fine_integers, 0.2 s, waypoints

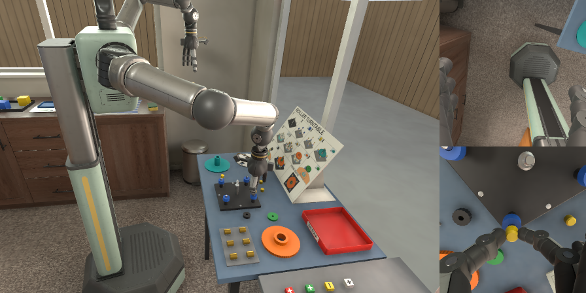R 506 -374 76, -1 0 -100, 65 76 -1, 11, tips 0 -16 145, 23 86 142, 0 13 146, -23 78 145. L 421 269 415, 0 0 -100, 0 -100 0, 126, tips 0 76 145, 23 -74 147, 0 -74 147, -23 -74 147. Base. Camera 91 -1064 696, 31 82 -48, 94 -34 4
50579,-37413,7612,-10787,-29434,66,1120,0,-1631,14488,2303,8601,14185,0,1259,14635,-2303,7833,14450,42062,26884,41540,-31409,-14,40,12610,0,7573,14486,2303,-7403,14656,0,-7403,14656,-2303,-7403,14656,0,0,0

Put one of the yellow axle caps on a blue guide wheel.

50532,-37446,7199,-10783,-29435,71,0,0,-1056,14238,2303,8618,14176,0,349,14277,-2303,7847,14447,42034,26934,41530,-31413,-19,23,12610,0,7573,14486,2303,-7403,14656,0,-7403,14656,-2303,-7403,14656,17,9,5
